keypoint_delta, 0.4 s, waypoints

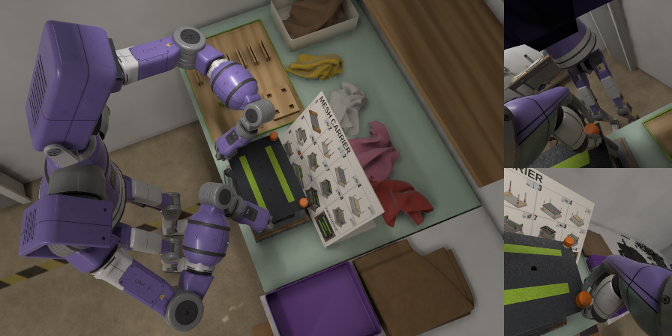R -44 1226 288, 0 100 0, 94 0 -35, 18, tips 8 29 124, 25 64 126, 6 61 124, -10 43 55. L -131 1226 514, 0 100 0, 90 0 44, 20, tips 21 -28 125, 24 -65 125, 5 -62 125, -10 -43 55. Base. Camera 1414, -5 94 35, 100 5 0

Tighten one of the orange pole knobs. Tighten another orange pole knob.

R500492502480501506517501493t506490500i499509500m500513501r500497507 L500493500515499508484499493t496508500i500493500m501488500r500502507 B500500500
